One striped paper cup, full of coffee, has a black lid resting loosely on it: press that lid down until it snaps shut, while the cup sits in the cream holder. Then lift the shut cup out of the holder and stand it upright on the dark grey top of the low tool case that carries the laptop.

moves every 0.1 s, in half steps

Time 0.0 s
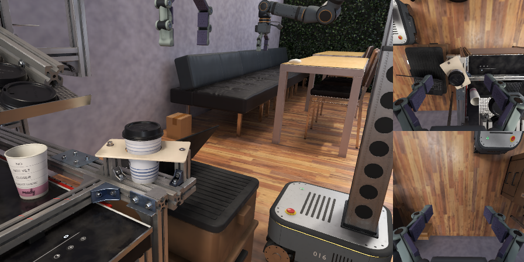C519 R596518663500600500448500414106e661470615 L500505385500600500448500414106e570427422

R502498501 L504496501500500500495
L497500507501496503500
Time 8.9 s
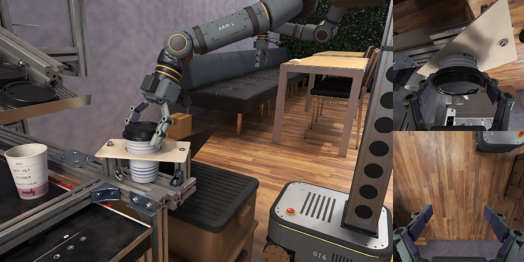C519 R596539663500600500448500414106e661492615 L474556403464585462573500431092e568475441

L504470501500500500500
hold
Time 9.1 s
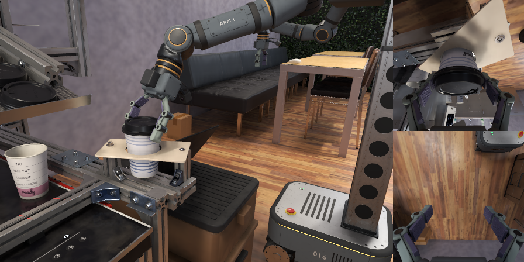C519 R596539663500600500448500414106e661492615 L474553403464585462573501431092e569474439

hold
hold
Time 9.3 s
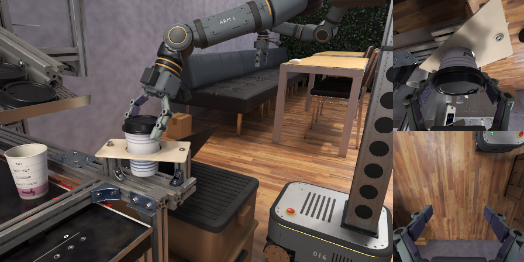C519 R596539663500600500448500414106e661492615 L474553403464585462573500431092e569474439

hold
hold
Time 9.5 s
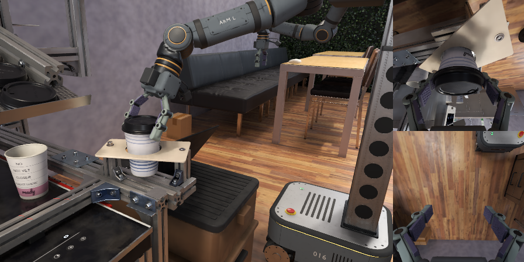C519 R596539663500600500448500414106e661492615 L474553403464585462573500431092e569474439

hold
hold
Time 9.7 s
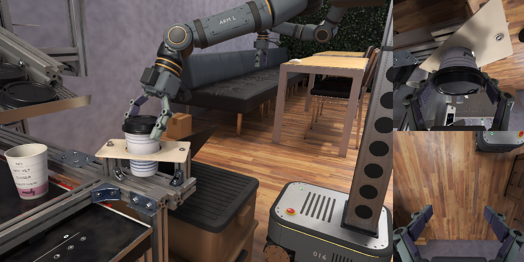C519 R596539663500600500448500414106e661492615 L474553403464585462573500431092e569474438

L504494501
L506492502
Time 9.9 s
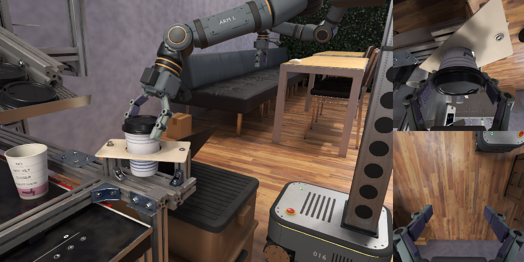C519 R596539663500600500448500414106e661492615 L474553403464585462573500431092e569474438

hold
L506492502
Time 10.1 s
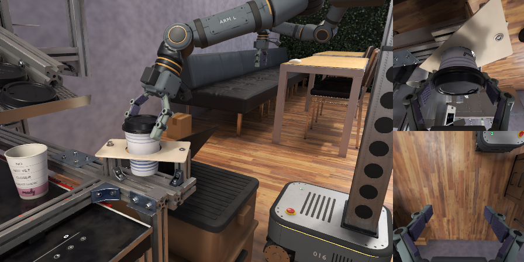C519 R596539663500600500448500414106e661492615 L474552403464585462573500431092e570474438

hold
hold
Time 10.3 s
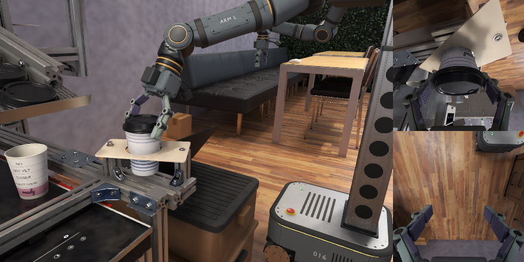C519 R596539663500600500448500414106e661492615 L474552403464585462573500431092e570474438

hold
L502478501
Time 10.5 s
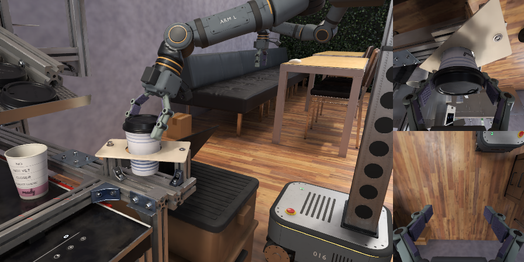C519 R596539663500600500448500414106e661492615 L474552404464585462573500431092e570474438

L503460499
L504432501
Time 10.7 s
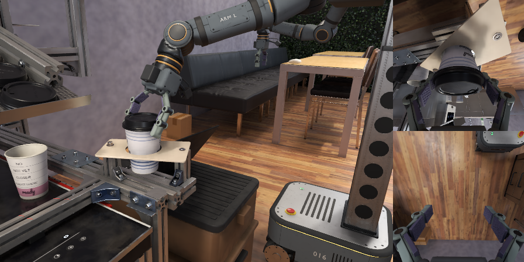C519 R596539663500600500448500414106e661492615 L474550404464585462573501431092e570473436

L505414504
L507406520
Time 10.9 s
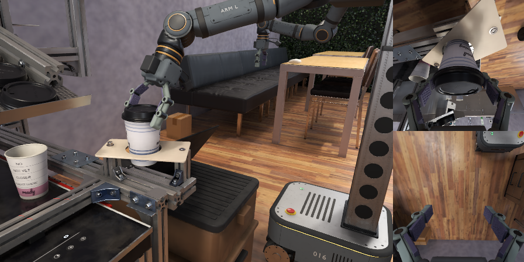C519 R596539663500600500448500414106e661492615 L474544404464585462573500431092e572470432

L511406538
L521420568
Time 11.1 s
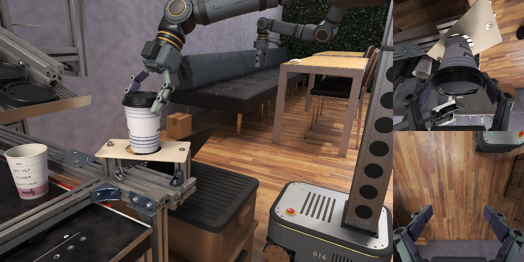C519 R596539663500600500448500414106e661492615 L474537406463585462573501431092e573464427

L533440594
L550470615501498498500
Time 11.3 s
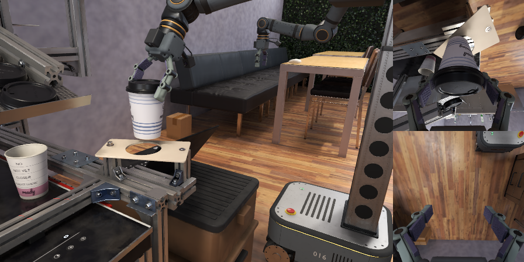C519 R596539663500600500448500414106e661492615 L476531412463585462573501431092e574458423

L565498623
L579528620
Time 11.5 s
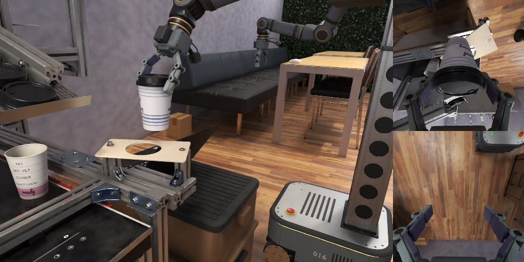C519 R596539663500600500448500414106e661492615 L480530422464585461573500432092e575456421

L588550606501496498500
L596570590
